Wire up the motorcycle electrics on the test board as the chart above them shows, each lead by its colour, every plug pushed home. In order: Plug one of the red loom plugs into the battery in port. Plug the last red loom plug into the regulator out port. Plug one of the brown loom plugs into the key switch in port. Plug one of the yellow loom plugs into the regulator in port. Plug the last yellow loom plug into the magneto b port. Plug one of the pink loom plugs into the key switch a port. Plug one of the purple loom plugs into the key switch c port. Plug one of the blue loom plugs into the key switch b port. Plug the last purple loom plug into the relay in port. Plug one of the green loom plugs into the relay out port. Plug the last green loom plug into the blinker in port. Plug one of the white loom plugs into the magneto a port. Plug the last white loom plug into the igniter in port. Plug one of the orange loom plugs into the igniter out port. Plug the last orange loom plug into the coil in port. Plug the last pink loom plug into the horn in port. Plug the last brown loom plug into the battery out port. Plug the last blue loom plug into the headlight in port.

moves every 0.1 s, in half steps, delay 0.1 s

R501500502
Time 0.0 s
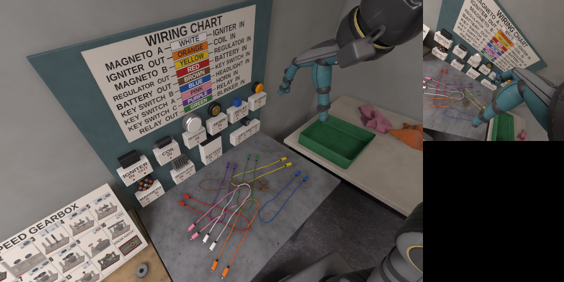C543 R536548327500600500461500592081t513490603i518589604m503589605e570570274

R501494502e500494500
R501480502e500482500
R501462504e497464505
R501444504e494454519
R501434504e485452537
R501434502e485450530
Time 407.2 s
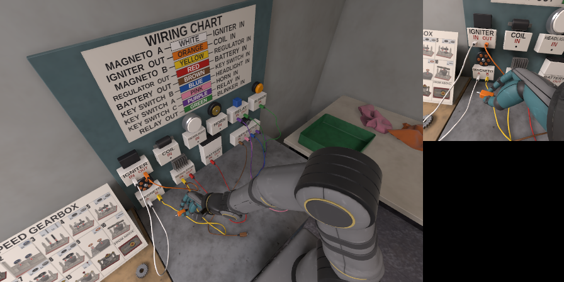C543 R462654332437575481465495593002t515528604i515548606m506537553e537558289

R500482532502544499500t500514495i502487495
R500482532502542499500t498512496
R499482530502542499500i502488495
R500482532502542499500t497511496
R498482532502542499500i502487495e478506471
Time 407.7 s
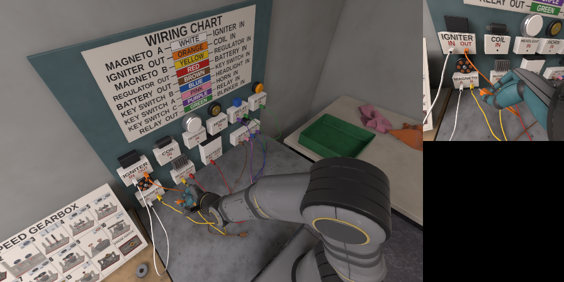C543 R462650339434575501494493600002t519529604i513548606m506537553e536558284

R499482534502542499500t497513496i502486495e474510471
R497480535502544499500t498516494i503483493
R496478539502548499500t499517494i504482492
R495476544502552499500t499516494
R492474553502560499500i503483493
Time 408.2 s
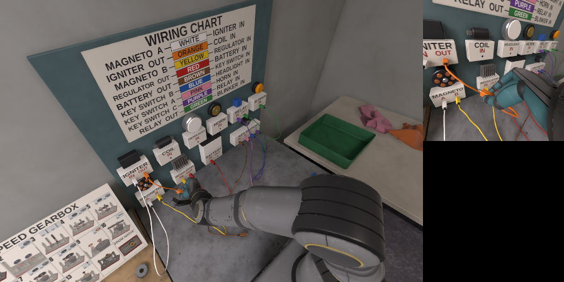C543 R461646346438575522523492597002t516529604i513548606m506537553e532559279

R490472560502566499500
R485472570500570500500
R479472576499570498500
R473478576499560498500t499515495
R469486571499548498500
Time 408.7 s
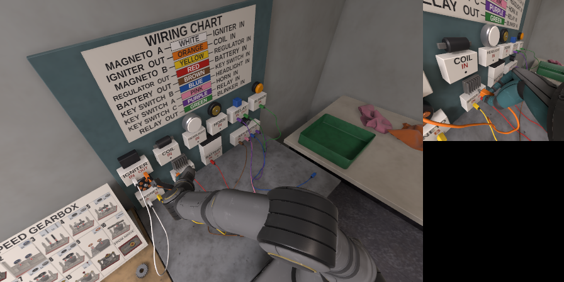C543 R459640360453575547563490577002t516528604i513548606m506537553e520566280

R470494561500530500500
R471498552500516500500t498514495i503484494
R480500534i503485494
R489500518t498513495
Rt500512496i501486494
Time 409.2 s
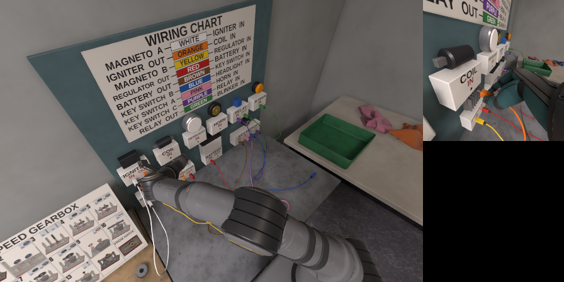C543 R454639372466576556578490561002t514528604i515548606m506537553e510576287

hold
Rt502513496
Rt502515495i502485494
Rt502516495i503485494
R499498504497504499500t502516494
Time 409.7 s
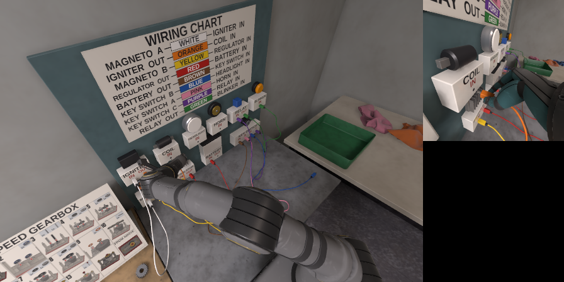C543 R453639372466575556578489561002t513527604i513548605m506537553e509577288

R499496509491512492500
R496496512486514490500
R496498514
R494500513
R495500510t503515495i501483493
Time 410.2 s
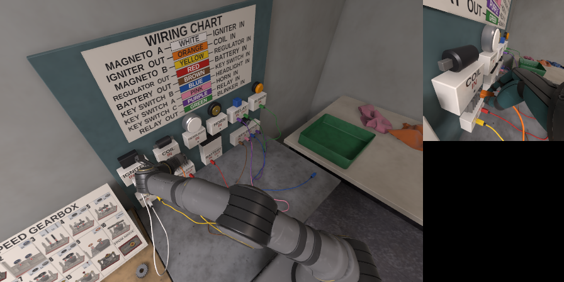C543 R453638374473580554581489557002t513528604i516548606m506537553e508580291

R495498510
R495498510
hold
Rt506514495i495484492
R499500504
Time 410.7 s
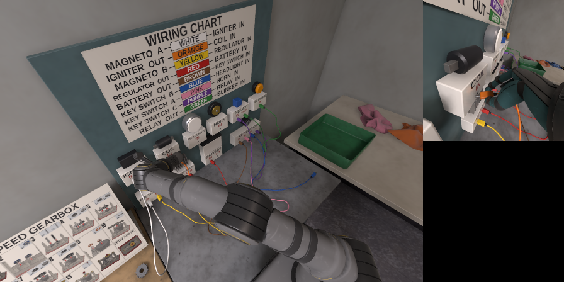C543 R452638375473580553582490557000t511529604i522546606m506537553e507581293

Rt509513496i495486493
hold
Rt510513496i496486494
Ri498487494
R499500504500502500500t510513496i499488495
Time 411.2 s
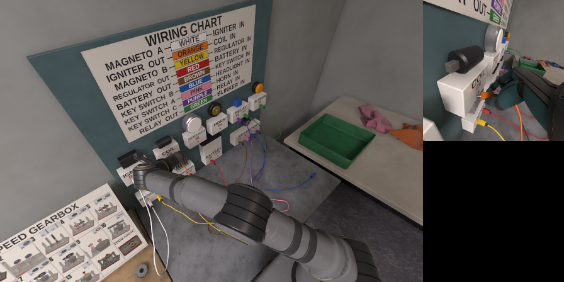C543 R451638375473580553581490557002t510528604i517547605m506537553e507582293

Rt509513496i500489496
hold
Rt508512496i501489496
Ri502489496
R503500503
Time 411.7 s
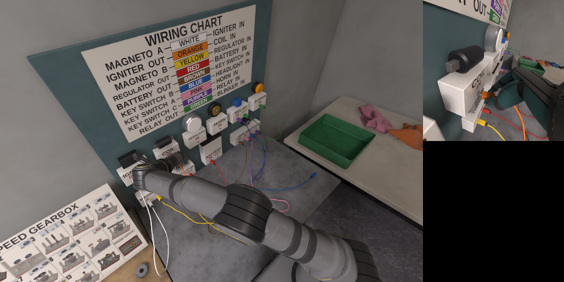C543 R451638375473580553582489557002t511528604i513548606m506537553e506582293

R509500497
R514500491t509515495i502487495
R513500489i502486494
Rt503516495i503485494
Rt499515495i503484494
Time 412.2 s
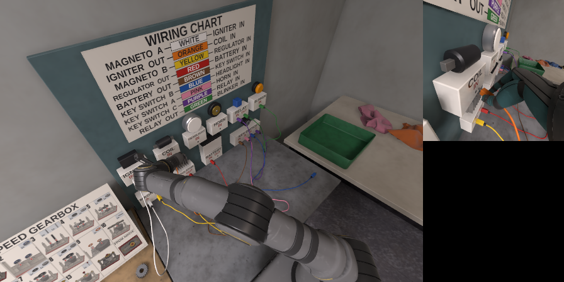C543 R453639374473580554582490556002t519528604i513548606m506537553e507580292

Rt497515495
Rt496515495i502483493
Rt496513496i501485494
Rt496511496i500486494
Rt498510497i499487495
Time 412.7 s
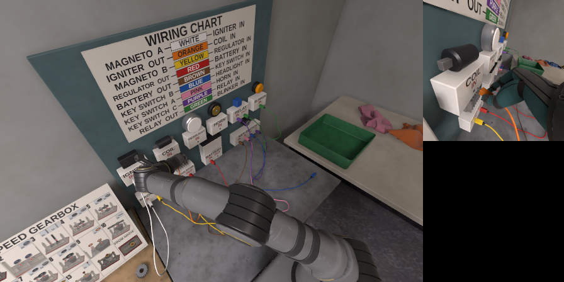C543 R453639373473580554582489556002t518528604i516548606m506537553e508580292

Rt499509497i502489496
Ri502490496
Rt499510497
Rt499511497i502489496
R499500503500490500500t499513496i502487495
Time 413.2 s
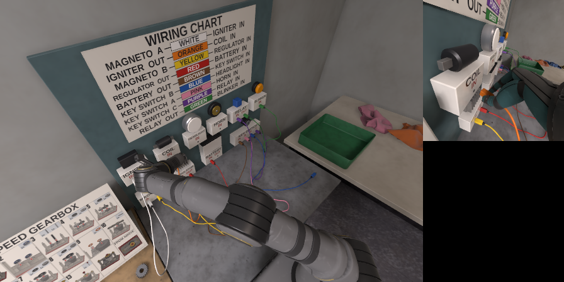C543 R453639373473580554582489556003t517527604i514548606m506537553e508580292

R497504503497480499500t499515495i503485494
R499504504497470499500t499514495
R504502505497466499500i502486494e523470488
R504498507497472499500i500485494
hold
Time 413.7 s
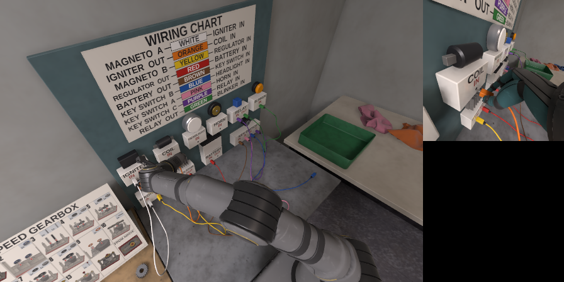C543 R452639374467581549574490567002t515528604i516548606m506537553e510576291

R498498507
R494500508
R495500510
R496500508
hold
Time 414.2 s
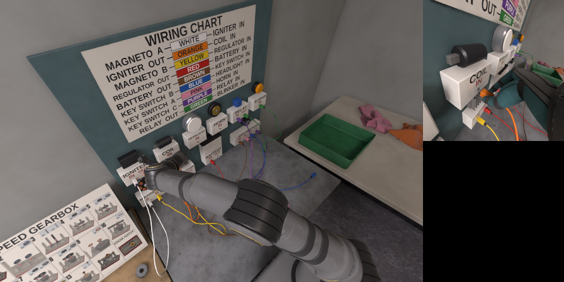C543 R452639375464581546569490572002t515528604i513548606m506537553e511575291

hold
hold
R497498505
hold
R497496505t499513496i502486495
R496496506
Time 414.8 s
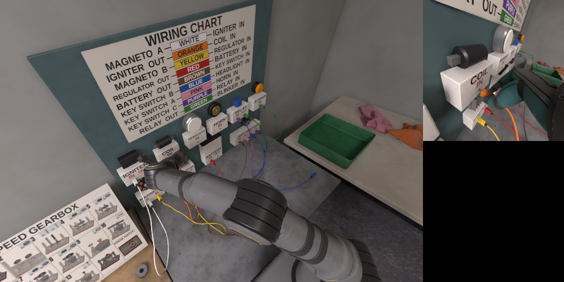C543 R452639375464581546569490572002t515528604i513548606m506537553e511576291

R492496507
R490498508
R487500511t501511497i503486495
R485500513t501510497i502487495
R484500514t501509497i502488495
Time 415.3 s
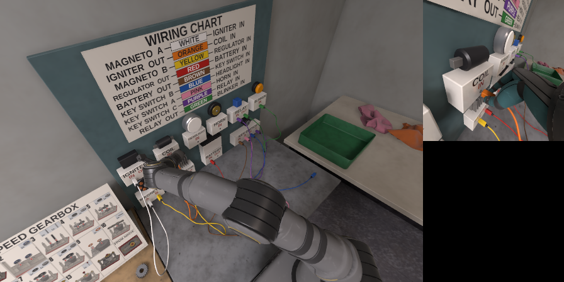C543 R451638376465582546569490572002t513528604i513549606m506537553e510577292

R487500513t502509497i502489496
R490500509
Rt502511496i502487495
Rt503514495i503484494
Rt503515495
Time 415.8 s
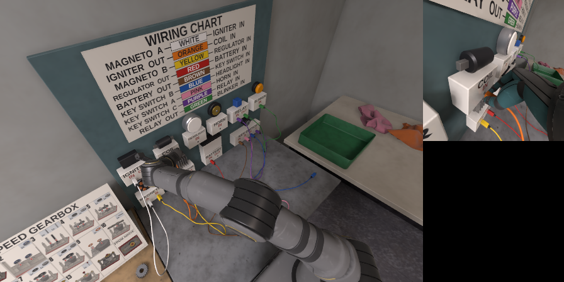C543 R449638378465581546569490572002t513528604i513548605m506537553e509578293

Ri503483493
hold
Rt503514495
Rt500514495i496485493
R491498503t500507498i497491497
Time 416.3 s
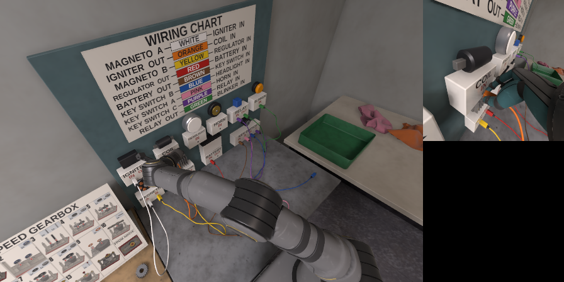C543 R450639378465582546569490571002t514528604i520547606m506537553e509578293

R499498498t501500500i501500500
R510500491504506505500t502499500i506500500
R515502487513520513500t501498500i503501500
R513504489515526514500t500498500i501501500
R510502492512522511500t500497500i500502500
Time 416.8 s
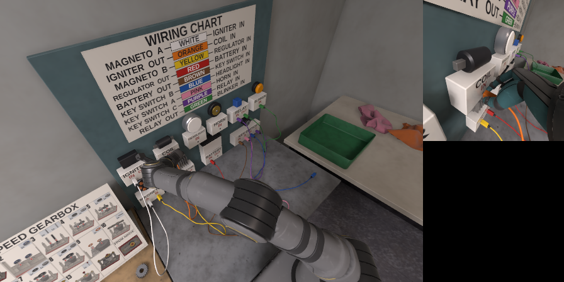C543 R450638377464580549572490569005t514526604i520550606m506537553e510578292

R508502497t500495500i498507499m500499504
Rt499495500i496506499m500498506
Rt499498500i495505499m500499507
Rt499500500m500500505
Ri497500500m499501504
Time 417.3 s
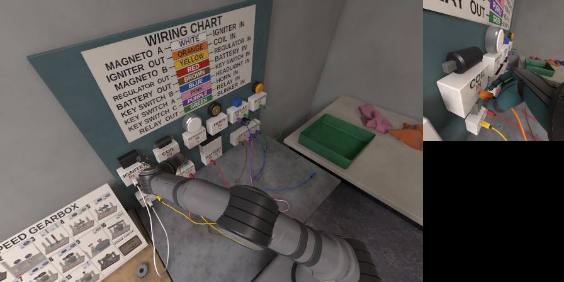C543 R451639376466575556578490561013t513521604i516557605m506536558e508579290

hold
hold
Ri499500500m500500501
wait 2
Rt500505500i500495500
hold
Rt500505500i500495500
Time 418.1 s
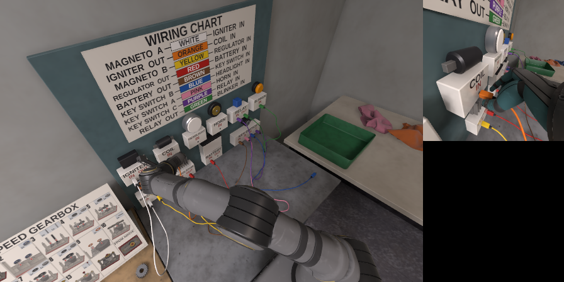C543 R452639376466575556578490561012t513522604i513557605m505536562e508579290

Rt500499500i500494500
R503500503t500503499i500497499
Rt501512496i502489496m500500498
Rt502522492i503481491m500500497
Rt503528487i505477487
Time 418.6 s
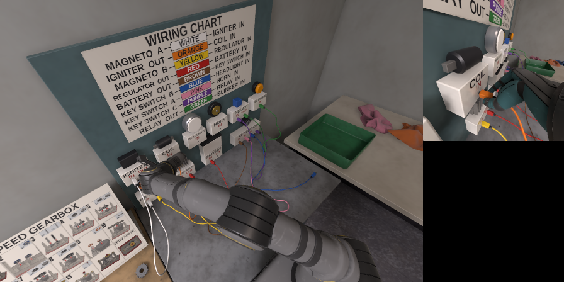C543 R452639376466575556578490561004t513526604i513548605m505536562e508579290

Rt503526488m500500497
Rt503526488i499477487m500500497
R498500501
R494500502t506526488i504478488m500500497
R489500504
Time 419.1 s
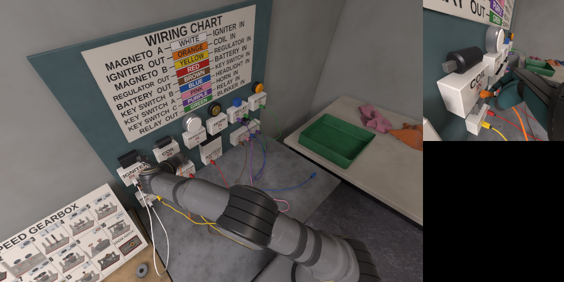C543 R451639376466575556578490561001t511528604i514547604m505536557e508579290

R485500507
R482500508m500500498
R482500510
R484502509
R488502508m500501498
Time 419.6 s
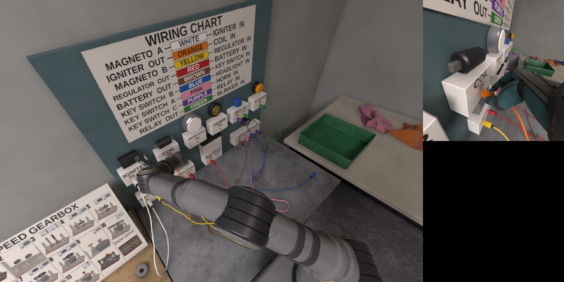C543 R450639376466575556579490561001t511529603i514548604m505537554e507581291

hold
hold
R497500503t505518493i503482492
R503498497t502506498i501493498
R509490489t500499500i499500500m500500501
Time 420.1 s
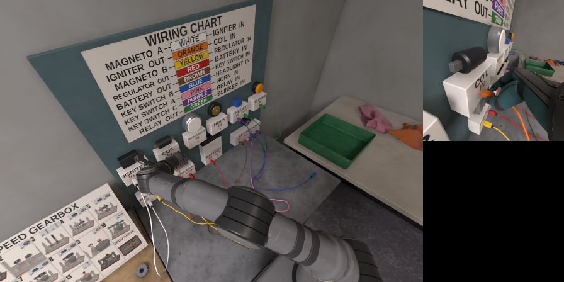C543 R450639376466575556579490561001t511530603i516549605m505538553e507581291

R516478478500496500500t499498500i497501500
R530470463497490497500t499498500i499501500
R544470454491480492500t500498500i500501500e554434465
R556490458487466485500t500497500i500503499
R565514468483452480500t501495501i499503500m500498503
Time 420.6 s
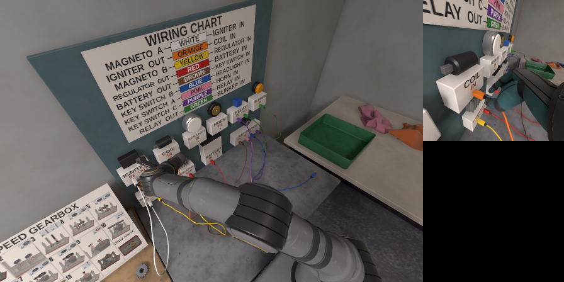C543 R454635370464577552574490567005t511527603i514552605m505538553e512574288

R569536479481442475500i499503500m500499503
R566550482480436473500t501497501i499503501m500498504
R561556486482436470500m500500505
R559558487483434468500t501499500
R558556489487434466500m500501503
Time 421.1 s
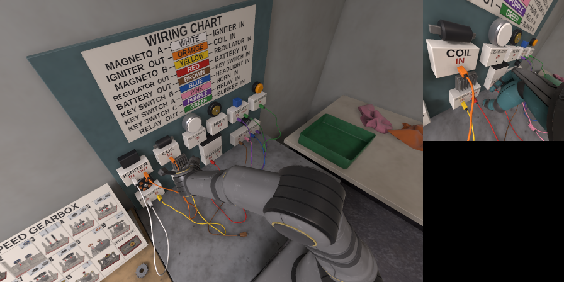C543 R467643365463589527539489591011t512522604i513557605m505535559e526563286

R560554491491434465500m500501503
R562552490495434466500m500500502
R563548492497436465500m500500502
R561542493499440466500
R557536494501446470500
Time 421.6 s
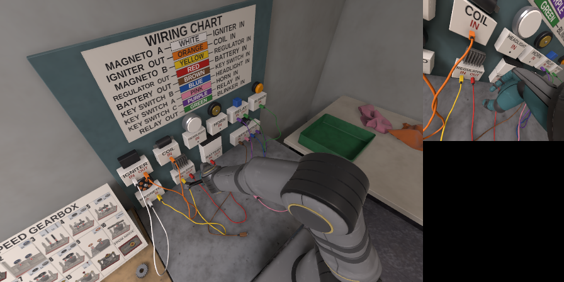C543 R479654362478597508492490599012t512522604i513557605m505536562e532559288

R549528494503454476500
R543524496502462480500
R537520498504466482500
R538518500505466484500
R538518500507464483500
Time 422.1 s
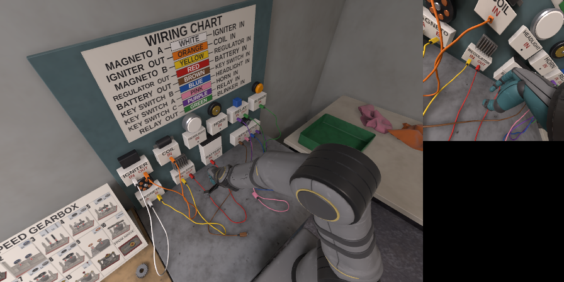C543 R489659361492600506462492592012t512522604i513557605m505536562e536558291

R542518501509462482500
R543516503511460482500
R545516502513456481500
R546514504513454481500
R547514503515452480500
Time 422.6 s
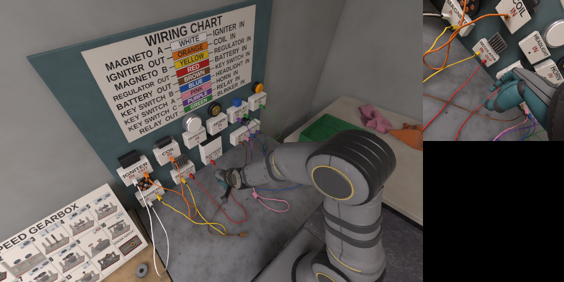C543 R498663361503599512437492578012t512522604i513557605m505536562e544558297

R548514505517452482500
R551514506520450483500
R552514506522448482500
R555512507524444484500
R554512505528440484500
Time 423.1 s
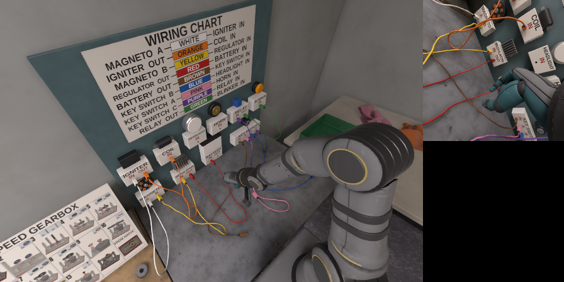C543 R508666362509596527414494551012t512522604i513557605m505536562e552558301

R556510505529436486500
R558508502532434487500
R559508500532434489500
R559508493534434493500
R560508491535434497500
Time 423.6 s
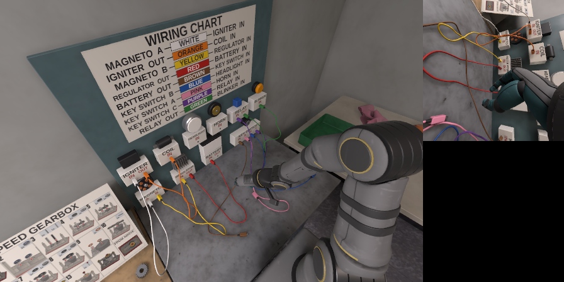C543 R519667364501587549400496508012t512522604i513557605m505536562e560558304

R565512485534434501500
R568520482535434503500
R573534478534436506500
R572552476530440509500
R561570480521458508500
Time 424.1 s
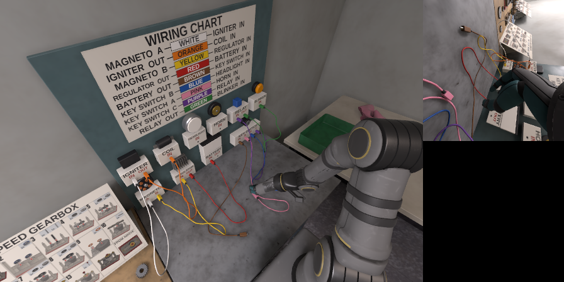C543 R532671361473573564407499463012t512522604i513557605m505536562e568562310

R544582487512476504500
R523576494504490501500
R510562499
R502538499
hold
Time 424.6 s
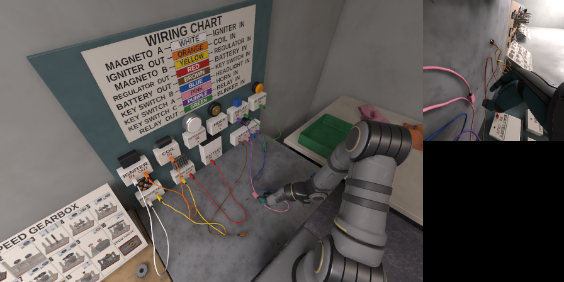C543 R538684359462567564414500449012t512522604i513557605m505536562e578575323

hold
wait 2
R500500500
R500502500i500499500
R500516500t500501500
R499530498500502500500
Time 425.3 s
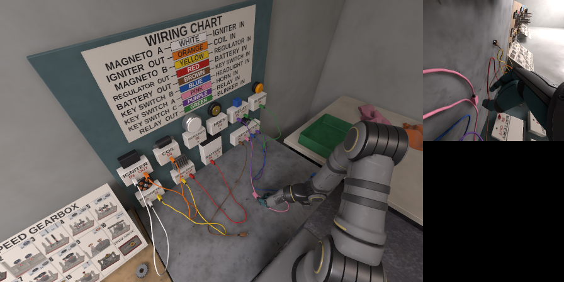C543 R538686358462567564414500449012t512522604i513556606m505536562e579576325

R499540498
R499542498
R498538501
R497532503
R496522508
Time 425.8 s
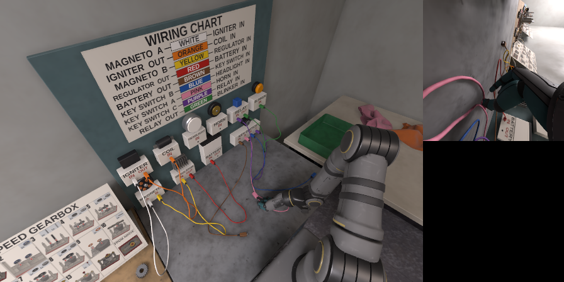C543 R538694358463567564414500450011t513523604i513556606m505536562e581583329

R493512511
R489506518
R486502521e501508504
R485500524e499504503
R485500526
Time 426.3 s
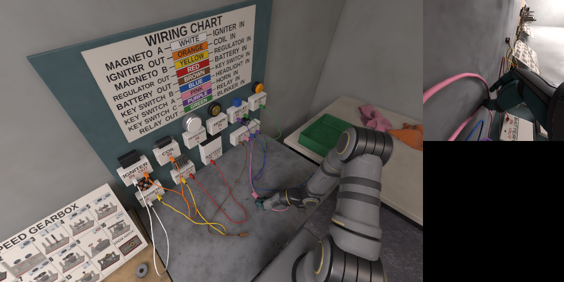C543 R536696361462567564414500450011t512523604i513556606m505536562e581586331

R485500524
R486500521
R489500518
R494500513
R496500508
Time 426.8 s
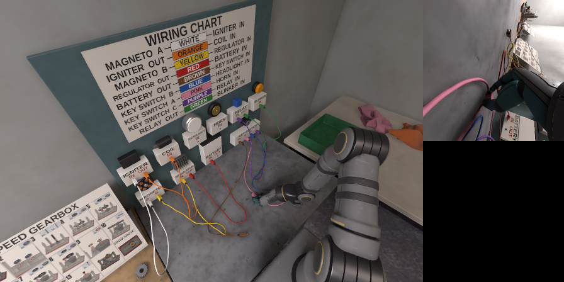C543 R534696365463567564414500450011t512523604i513556606m505536562e580586332

hold
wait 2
Ri500500499
hold
R498500501
hold
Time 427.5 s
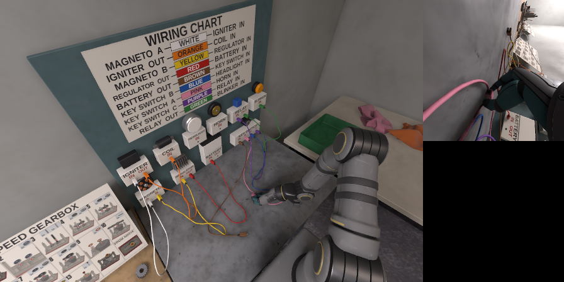C543 R534696366463567564414500450010t512523604i513556605m505536563e579587332

Ri500500501
R498500501
Rt501500501
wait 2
R498500501501494502500t501500500
R500500500501488502500
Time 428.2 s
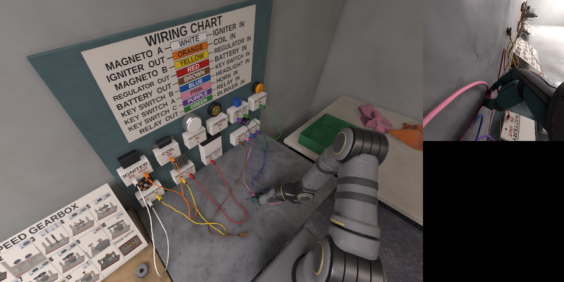C543 R534696366463567564414500450010t512523605i513556606m505536563e579587332

R500502500500480500500
R502502499500476500500
R500500500500476500500
R500500500500476500500
R500500500500480500500t501500499
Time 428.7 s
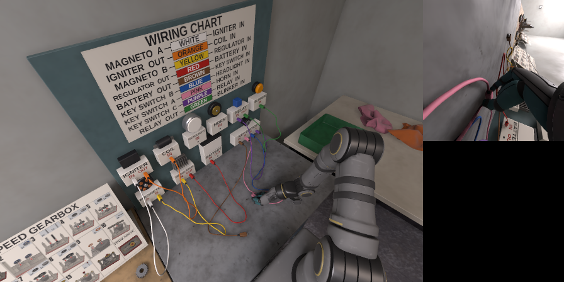C543 R533696365455566559420500440011t512522605i513556606m505536563e578588333

R500502500500482500500
hold
hold
Rt501501500
hold
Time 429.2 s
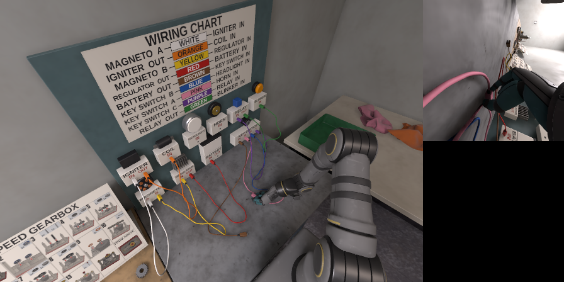C543 R533696365448566554427500431011t513523604i513556606m505536563e576589334

hold
Rt500503501i500494500
hold
Rt501504501i501493500
Rt501505500
R500494500t501503499
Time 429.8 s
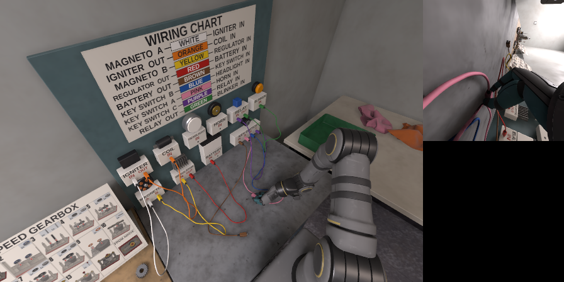C543 R533696365448566554427500431006t512525605i513552606m505536563e576589334

R500480500t501513496i502486495m500500499
R498458501t502514495i503484494m500500497
R497432503t501509497i502489496
R493408511m500500497
R488386521499502503500m500500497
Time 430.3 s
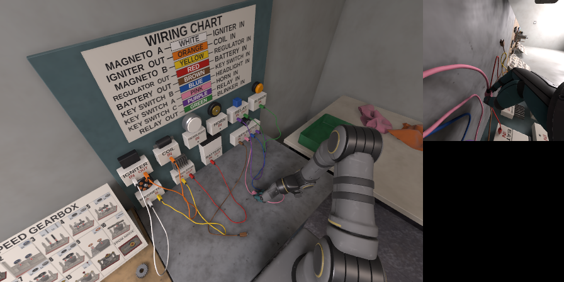C543 R533689365449566554427500431002t513528604i514549606m505536560e575584332

R479372539495504504500t501511497i502488496
R468366557494504506500t501514496i502486495m500500497
R457370575494506506500t501516495i502484494
R449378588494506508500t501517494i502483493m500500497
R442388599492506509500t502517494
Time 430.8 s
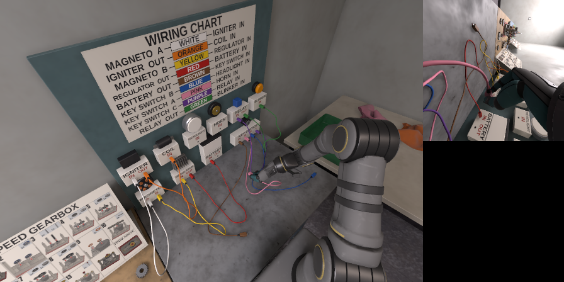C543 R528664375449567554425496434002t513528604i513548606m505536556e569570322

R438396607492506509500m500500498
R433404611492506509500t502515495i503484494m500501498e483518525
R432414613494508508500t502514495i503485494e484530535
R433428609496506508500t501513496i502486495
R434448600497506505500t501512496i501487495
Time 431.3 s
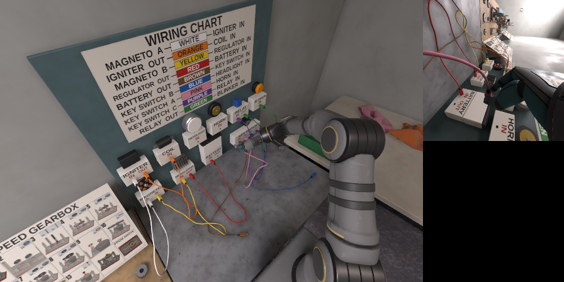C543 R516644397447567552423488437002t513528604i514548606m506537553e564571324

R441470583499504504500i501488495
R452488566t501511497
R466498545501502502500t501510497i502489496
Rt501511497i502488496
Rt501513496i502487495
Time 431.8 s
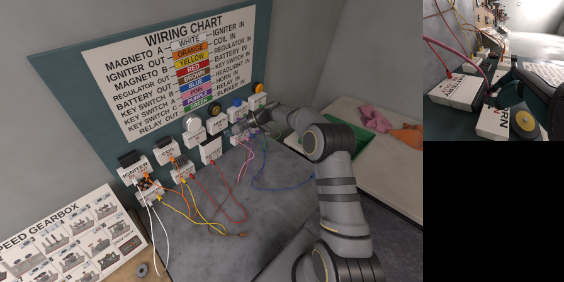C543 R506639411447567552422486439003t513528604i513548606m506537553e559581332

Rt501509498i502491497
Rt501506498i501494498
Rm500500501
Rm500500502
hold
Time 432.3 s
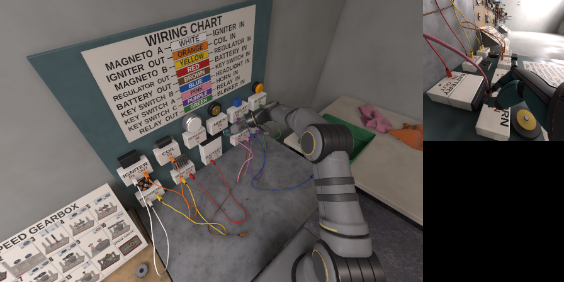C543 R505639412447566553422486439003t513527604i513549606m506537553e559582333

Ri501493498
R499500503t500508498i501492497
R496498506495500497500
R491498511491498492500m500500499
R490496514491498492500t500509498
R488498515i502491497
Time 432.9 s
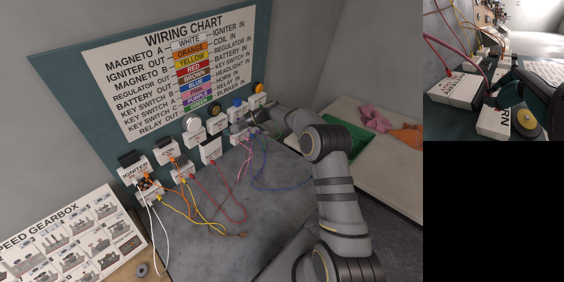C543 R505639413447568551422486439003t513527604i513548605m506537555e558583334

R490500514m500500499
R491500511t501509497m500500499
R492500509
R494498508t501508498i500492498
hold
